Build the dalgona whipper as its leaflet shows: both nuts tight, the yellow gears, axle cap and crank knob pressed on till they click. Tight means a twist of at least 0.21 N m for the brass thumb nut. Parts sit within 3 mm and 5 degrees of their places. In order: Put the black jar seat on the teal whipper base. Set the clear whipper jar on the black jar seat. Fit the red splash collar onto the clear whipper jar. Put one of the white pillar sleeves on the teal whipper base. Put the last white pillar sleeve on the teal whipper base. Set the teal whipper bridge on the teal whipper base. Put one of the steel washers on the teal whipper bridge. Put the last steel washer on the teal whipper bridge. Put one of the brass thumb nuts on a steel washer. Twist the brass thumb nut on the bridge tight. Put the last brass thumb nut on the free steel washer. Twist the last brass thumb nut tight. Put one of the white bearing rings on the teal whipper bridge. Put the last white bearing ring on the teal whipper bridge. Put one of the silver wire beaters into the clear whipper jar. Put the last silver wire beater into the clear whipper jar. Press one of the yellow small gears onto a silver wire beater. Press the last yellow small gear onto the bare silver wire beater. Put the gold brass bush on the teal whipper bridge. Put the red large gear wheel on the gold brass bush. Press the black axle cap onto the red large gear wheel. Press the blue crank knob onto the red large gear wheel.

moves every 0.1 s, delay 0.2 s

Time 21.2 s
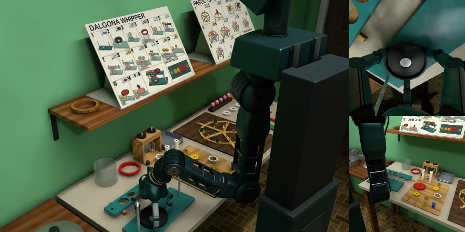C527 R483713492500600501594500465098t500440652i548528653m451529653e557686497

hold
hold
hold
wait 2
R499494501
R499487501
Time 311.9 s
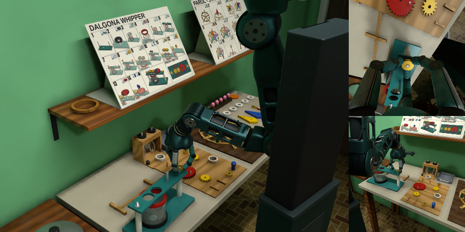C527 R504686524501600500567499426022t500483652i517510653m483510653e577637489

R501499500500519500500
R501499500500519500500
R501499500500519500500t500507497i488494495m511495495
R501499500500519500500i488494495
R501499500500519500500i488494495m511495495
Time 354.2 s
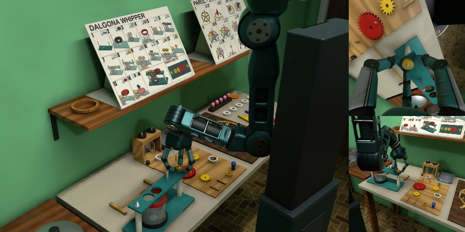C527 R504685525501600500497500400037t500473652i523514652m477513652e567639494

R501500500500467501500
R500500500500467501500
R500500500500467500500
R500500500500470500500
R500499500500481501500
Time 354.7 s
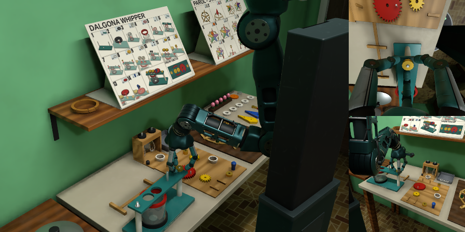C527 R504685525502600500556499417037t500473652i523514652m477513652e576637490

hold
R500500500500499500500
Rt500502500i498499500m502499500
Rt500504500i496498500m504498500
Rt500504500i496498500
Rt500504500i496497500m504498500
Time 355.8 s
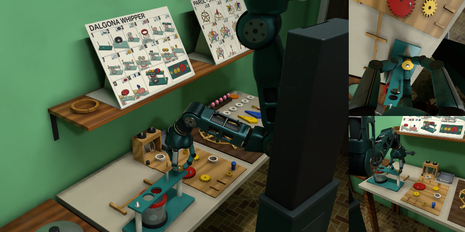C527 R504685525501600500569500428025t500482652i517510653m480512653e577637488

Rt500502499i494497498m504498499
Rt500506496i487493495m510494496
Rt500508495i485492493m513493494
R500500500500501500500
R500501499500508500500i487493494m511494495
R500501499500515500500
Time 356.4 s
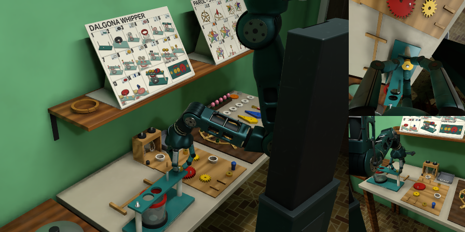C527 R504685525501600500569499427021t500484652i515509652m481511652e577637488

R500500500500518500500m512493495
R500500500500519500500t500509496i485492493m513493494
R500501499500519500500t500510495i484491491m515492492
R500501499500519500500t500509496i485492492m514492493
R499501500500519500500t500510495i484491491m515492493
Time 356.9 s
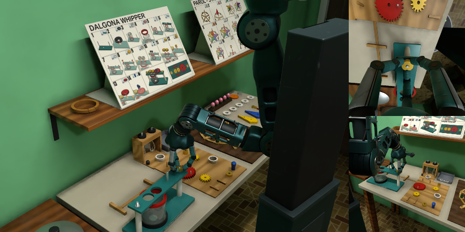C527 R504685525501600500542500409021t500484651i515509652m481511652e575637491

R499501500500519500500t500511495i483491491m516491493
R499500500500519500500m516491492
R499500500500519500500
R499500500500520500500
R499500500500520500500
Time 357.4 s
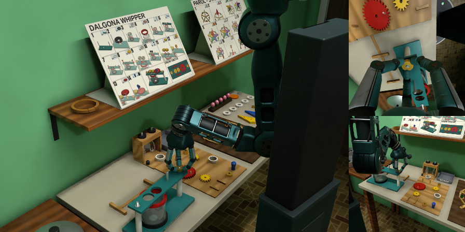C527 R505685525501600500508500400020t500484651i515509652m481511652e570639493

R499500500500519500500
R499500500500519500500
R499500500500519500500
R499501500500518500500
R499501501500511500500
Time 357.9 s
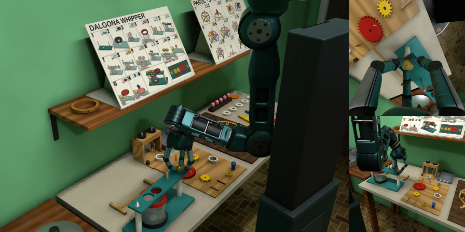C527 R505685525500600500472500404020t500484651i515509652m481511652e564639495

R499500501
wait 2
Rt500505498i491495496m509495497
Rt500499500i499500500m501500500
Ri501500500m499500500
Rt500499500i501501500m499501500
Rt500498499i501501499m498501499
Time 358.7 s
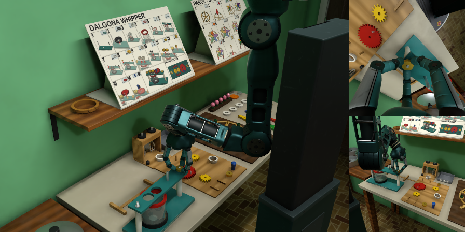C527 R505685525500600500463500407024t500483652i517510653m480512652e562639495

Rt500497500i502501500m498501500
Rt500492500i506504499m495503500
Rt500493501i507504499m497502500
Rt500495501i504502500m499501501
Rm501499500
R499500499499496499500t500499500
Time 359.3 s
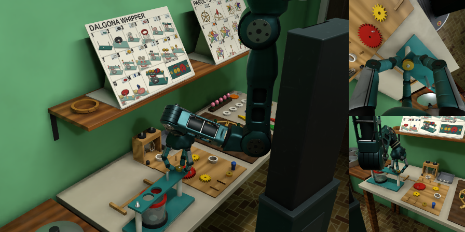C527 R505685525500600500463500407037t500475652i523513652m476514652e562639495

R498501499499488499500t500499500
R498501499500479500500
R499500500500472501500
R500500500500468501500
R501500500500467500500
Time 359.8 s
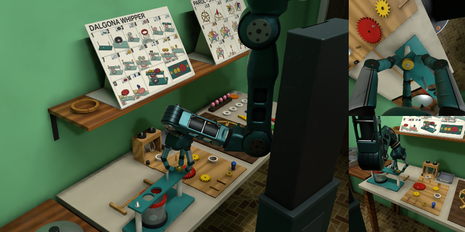C527 R504686524501600499485499401038t500473652i524514653m477514652e566639494

R500499500500467500500
R500499500500468501500
R501500501500468501500
R501500501500467501500
R500499501501474501500
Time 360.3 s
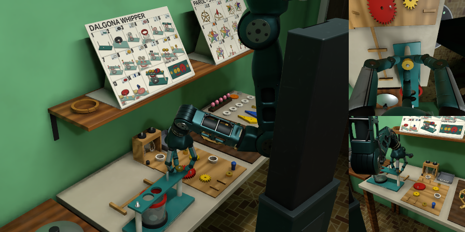C527 R504686525501600499545499411038t500473652i524514653m477514652e575637491

R500499500501488501500
R500500500500497500500
hold
Rt500505500i495497500m504498500
hold
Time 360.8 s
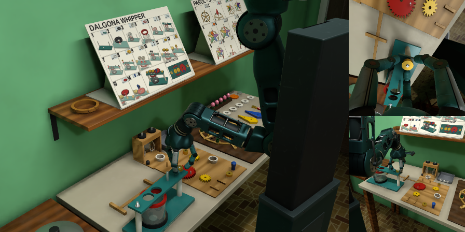C527 R504685525501600500569500428038t500473652i524514653m477514652e577637488

Rt500505500i495497500m504498500
Rt500505500i495497500m504498500
Rt500505500i495497500m499500500
Rt500505500i499500500m499500500
Rt500505500i500500499
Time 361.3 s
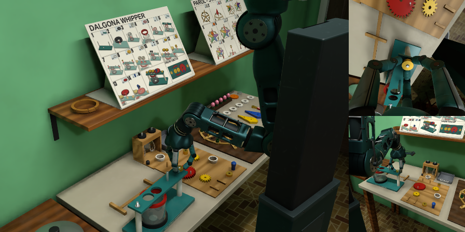C527 R504685525501600500569499428026t500481652i518510653m480512653e577637488

Rt500504498i492496496m508496497
Rt500508495i485492493m514492494
Ri485492493
R501500500500504500500
R501499500500512500500m511494495
R500499500500517500500
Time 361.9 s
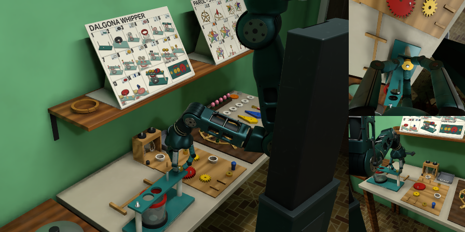C527 R504686525501600500567499426022t500483652i517510652m481511652e577637488

R500500500500519500500t500509496m512493494
R500499500500519500500t500508497m511494495
R500499499500519500500
R500499499500519500500
R500499499500519500500t500509496m512494495
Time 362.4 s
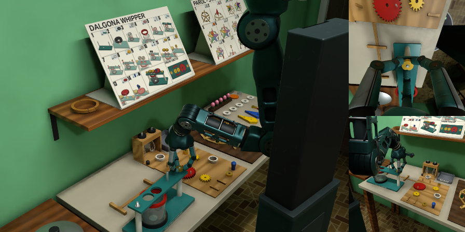C527 R504685525501600500539499408022t500483652i516510652m481511652e574638491

R500499499500519500500t500510495i485491492m513493494
R500499499500519499500t500512494i483490491m515492492
R500499499500519499500i483489491m516491492
R500499499500519500500i483489491
R499500500500519500500i483489491
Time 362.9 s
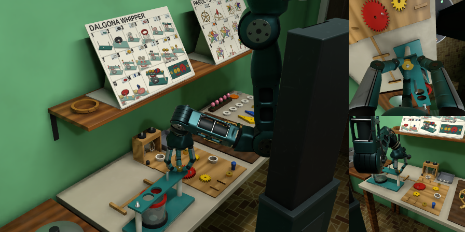C527 R505685525501600500504500400021t500483652i516509652m482511652e569639494

R499500499500519500500
R499500499500519500500
R499500499499519500500
R498499499499515500500
R498500500500508500500i484489490m515492492
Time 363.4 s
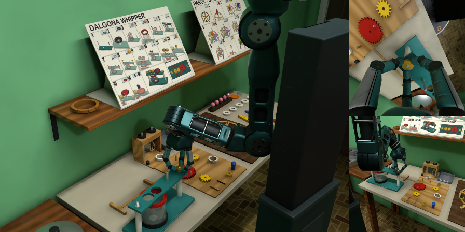C527 R505686525500600499469500405021t500483652i516509653m482511652e563639495

Ri484489491
R500500499500500500500i484489491
Ri484489491
Ri484489490
Ri484489490
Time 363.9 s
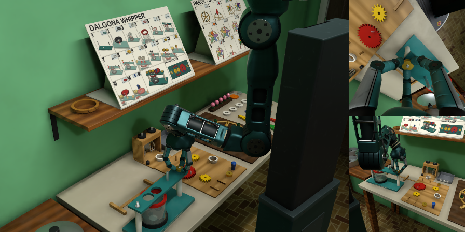C527 R505686525501600500463500407021t500483652i516509653m482511652e562639495

Ri484489491
Rt500510495i487490493m513493494
R499500500t500504498i494496497m506497498
Rt500499500i501500500m499500500
Rt500499500
Rt500499500i501501500m499501500
Rt500498500i501501500m498501500
Rt500495500i504502500m496502500
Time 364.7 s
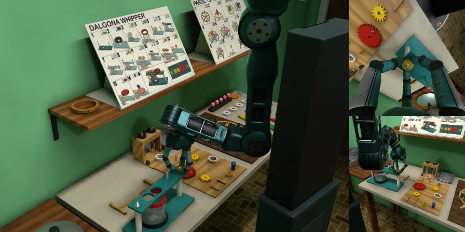C527 R505685524501600499463500407025t500481652i518510653m480511652e562639495

Rt500492500i506503499m496503500
Rt500494500i504503499m498501500
hold
R500500500500499500500
R500500500500494500500
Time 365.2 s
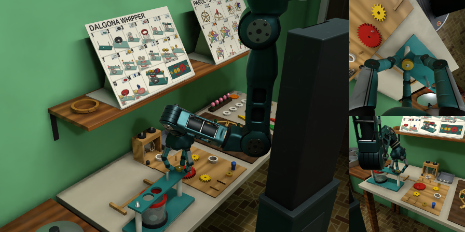C527 R505686524501600499463500407037t500473652i523513652m477514652e562639495

R501500500500486500500
R501501500500482500500
R500501500500482500500
R499500500500482500500
R500500500500481500500
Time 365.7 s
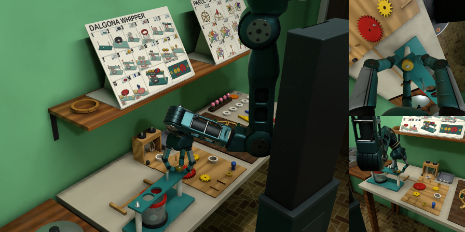C527 R505686525501600499486500401037t500473652i523513652m477513652e566639494

R500500500500481501500
R500500500500482501500
R500500500500482500500
R500500500500482500500
R499500500500488500500
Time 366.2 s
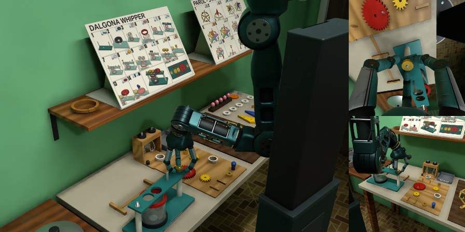C527 R504686525501600500521499402037t500473652i523513652m477513652e571638493

hold
hold
R500500500500500501500
hold
hold
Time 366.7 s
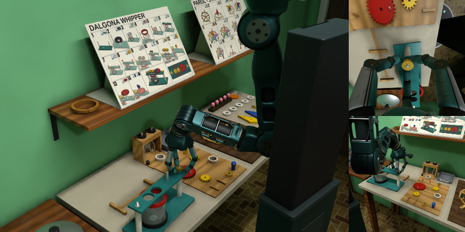C527 R504686525501600500531499405037t500473652i523513652m477513652e573638492

R501499501
Rt500502500i499499500m502499500
Rt500505500i497498500m504498500
hold
Rt500504500i497498500m504498500
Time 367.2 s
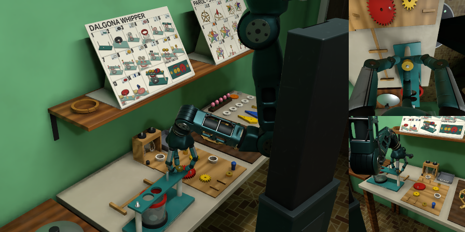C527 R504686525501600500531500405034t500475652i522513652m478513652e573638492

Rt500504500i497498500m504498500
Rt500504500i497498500m501500500
Rt500504500i497498500
Rt500504500i496498500
Rt500499500
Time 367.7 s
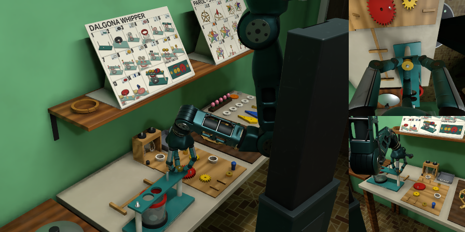C527 R504686525501600500531500405024t500482653i518510652m480512653e573638492

Rt500512494i485492492m517490491
Rt500524485i471483479m532482478
R500500500t500533478i462478466m541476465
Rt500529481i465480470m538478469
Rt500523487i471484479m532481477
Rt500525484i468482475m536479473
Rt500528481i465480470m539477468
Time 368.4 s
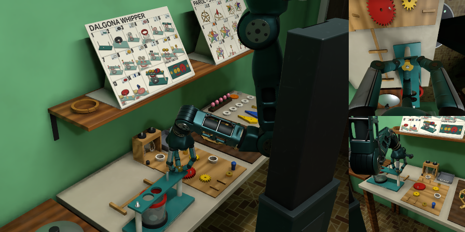C527 R505686525501600500531499405019t500485651i515508651m482511652e573638492

Rt500526484i468482475m536479473
Rt500530480i464480468m540477466
R500499500500501500500i464480468
R500499499500502500500i464480468
R499498499500503500500t500527482i466481471m538478469
R500498499500503499500t500522487i471485479m533481477
R500498499500503500500t500524486i470484477m534480475
R500498499500503500500t500527483i466482473m538478470
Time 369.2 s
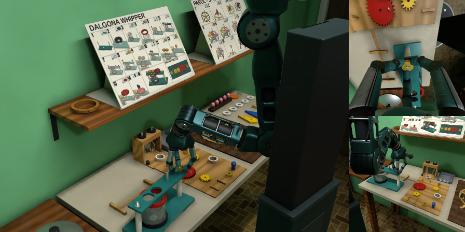C527 R505686525501600499528499404019t500485651i515508651m482511652e573638492

R500498499500503500500t500530480i463480468m540476466
Ri463480468
R499499499500502500500i464480468
Ri464481468m540476465
R499498499500502500500i463481468
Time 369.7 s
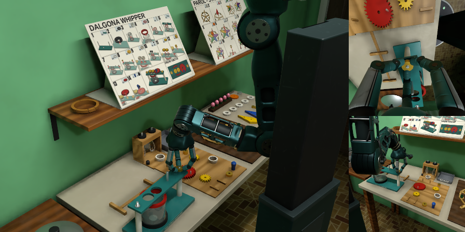C527 R505686525501600499524499403019t500485651i514508651m482511652e572638492

Ri463481468
Ri463481468
R499498499501502500500i463481468
Ri463481468
R499498499500502500500i463481468
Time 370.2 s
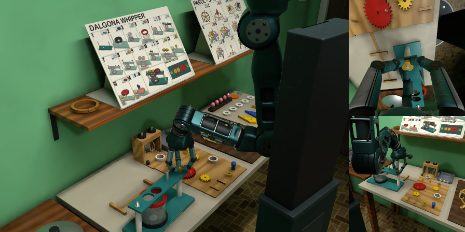C527 R505686525501600499523499403019t500485651i514508651m482511652e572638493

Rt499529480i463481468
Rt499529480i463481468
R499498499500502500500t499529480i463481468
Rt499529480i463481468
Rt499529480i463481468
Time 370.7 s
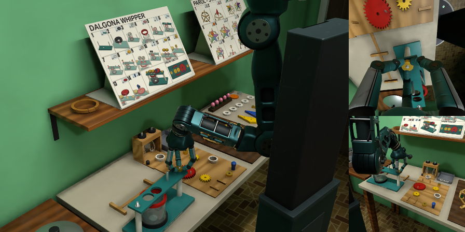C527 R505686525501600500521500402019t500485651i514508651m482511652e572638493

R499498499500502500500t499529480i463481468
Rt499529480i463482468
Rt499529480i463482468m540476465
R499498499500502500500t499529480i463482468m540476465
Rt499529480i463482468m540476465
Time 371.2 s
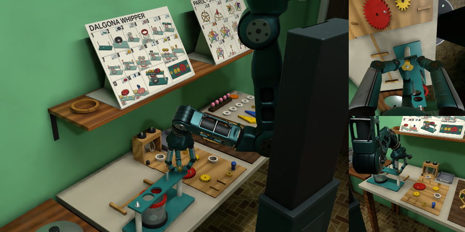C527 R505686525501600500519499402019t500485651i514508651m482511652e571638493

R499498499500502500500t499529480i463482468m540476465
R499498499500503500500t499529480i463482468m540476465
R499498499500504500500t499529480i463482468m540476465
R499498499500504500500t499529480i463482468m540476465
R499498499500503500500t499529481i463482468
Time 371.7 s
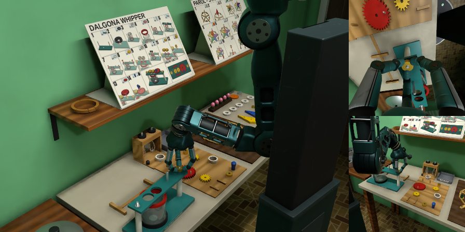C527 R505686525501600499516499401019t500485651i515508651m482511652e571638493

R498499499500503500500t499529480i463482468
R498499499500504500500t499529480i463482468
R499498499500504501500t499529480i463482468
Rt499529480i463482468m541476464
R498498499500502500500t499529480i463482468
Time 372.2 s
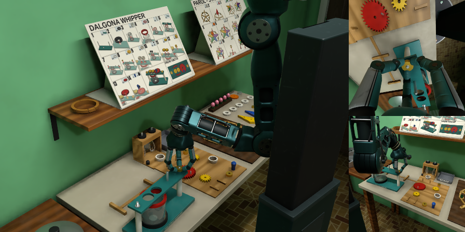C527 R505686525501600499511499401019t500485651i515508651m482511652e570638493

Rt499529481i463482468
R498498499500502500500t499529481i463482468
Rt499529481i463483469m541476464
R498498500500502500500t499529481i463483469
Rt499529481i463483469
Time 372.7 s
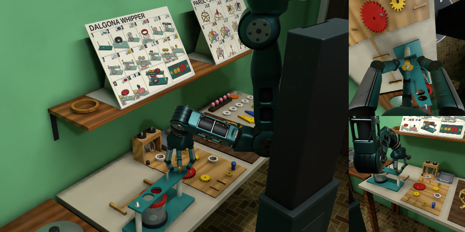C527 R505686525501600499508499400019t500485651i515508651m482511652e569639493

R500500499500500500500t499528481i463483468
Rt499528481i463483469
Rt499529481i463483469m540476465
Rt499528481i463483469m540476465
Rt499528481i463483469m540476465
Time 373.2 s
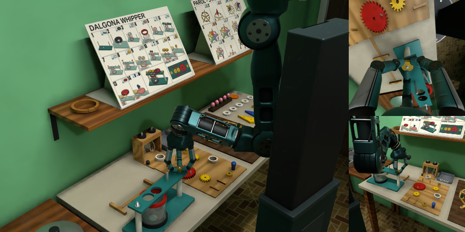C527 R505686525501600499509499400019t500485651i514508651m481511652e570638493

Rt499528481i463483469m541476464
Rt499528481i463483469
Rt499528481i463483469
Rt499528481i463483469m540476465
Rt499528481i463483469
Rt499528481i463484469m540476464
Rt499528481i463484469m541476464
R500500499500502500500t499528481i463484469
R500500499500503500500t499528482i463484470m540476465
R499500499t499528482i463484470m540476465
R499500499500502499500t499528482i463484470m540476465
R499500499500503499500t499528482i463484470m541476464
R499500499500503500500t499528482i463484470
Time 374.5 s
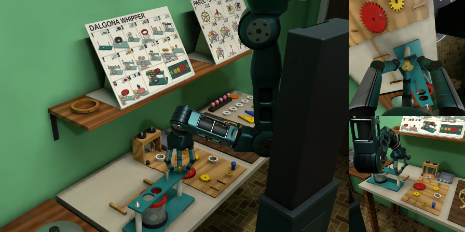C527 R505686525501600499506499400019t500485651i514508651m482511652e569639493

R499500499500503500500t499528482i463484470
Rt499528482i463484470
R499500499500502500500t499528482i463484470
Rt499528482i463484470
Rt499528482i463484470
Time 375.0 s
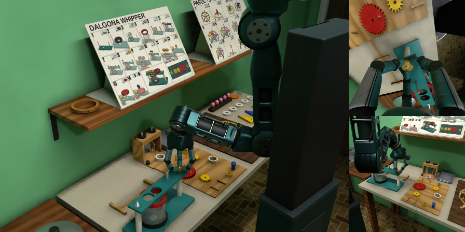C527 R505686525501600499503499400019t500485651i515508651m482511652e569639494

Rt499528482i463484470
R499500499500502500500t499528482i463484470
Rt499528482i463484470
Rt499528482i463484470m540476464
Rt498528482i463485470m540476464
R499500499500502499500t498528482i463485470m541476464
Rt498528482i463485470m540476464
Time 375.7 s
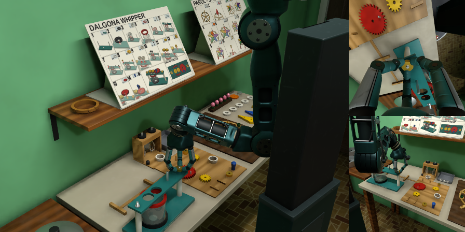C527 R505686525501600499502499400019t500485651i514508651m482511652e569639494

R499500499500502500500t498528482i463485470
Rt498528482i463485470m540476464
Rt498528482i463485470m540476465
Rt498528482i463485470m540476464
R499500499500502500500t498528482i463485470m540476464
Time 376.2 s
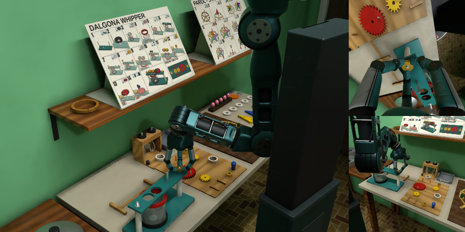C527 R505686525501600499500499400019t500485651i514508651m482511651e568639494

Rt498527482i463485470m540476464
Rt498527482i463485470
R499500499500502500500t498527482i463485470m540476464
R499500500t498527482i463485470m540476464
R499500500500502499500t498527483i463485471m540476465
Rt498527483i463485471m540476465
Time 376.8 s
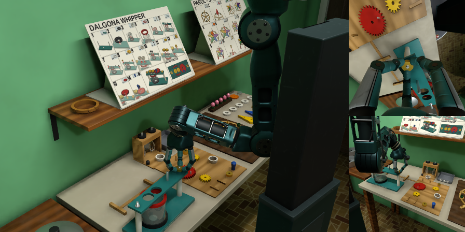C527 R505686525501600499499499400019t500485651i515508651m482511651e568639494

R499500500500502500500t498527483i463485471m540476465
Rt498527482i463485470m540476464
R499500500500502500500t498527483i463485471
Rt498527483i463486471m540476465
R499500500500502500500t498527483i463486471m540476465
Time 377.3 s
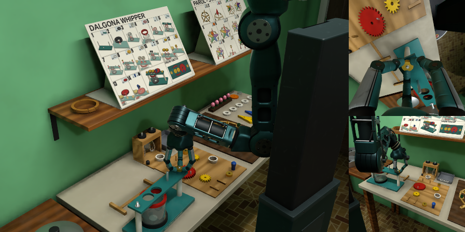C527 R505686525501600499497499400019t500485651i515508651m482511651e568639494

R499500500500502500500t498527483i463486471m540476465
R499500500500502500500t498527483i463486471m540476465
Rt498527483i463486471m540476465
R500500500500500500500t498527483i463486471m540476465
Rt498527483i463486471m540476465
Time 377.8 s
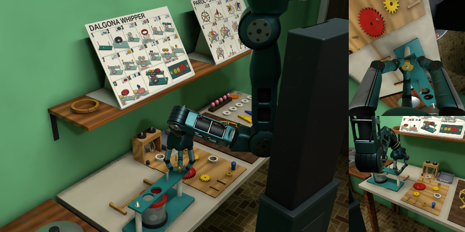C527 R505686525501600499495499400019t500485651i515508651m482511651e567639494

Rt498527483i463486471m540476465
Rt498527483i463486471m540476465
Rt498527483i463486471m540476465
Rt498527483i463486471m540476465
Rt498527483i463486471m540476464
Rt498527483i463486471m540476464
Rt498527483i463486471m540476464
Rt498527483i463486471m540476464
Rt499519489i473488482m531481478
Rt500506497i491497496m510494495
Rt500499500i501500500m500500501
Rt500499500m499500500
Rt500499500i501501500m499501500
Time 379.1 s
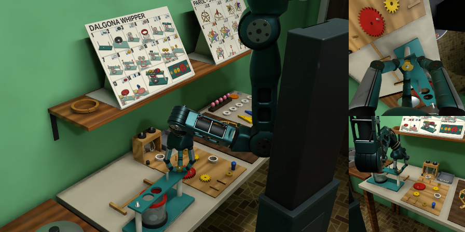C527 R505686525501600499496499400021t500484651i516509651m480511652e568639494

Rt500498499i501501499m499501499
Rt500492500i505503500m495503499
Rt500489501i509505501m493504500
Ri507504501m495503500
Rm499501501
R500499500
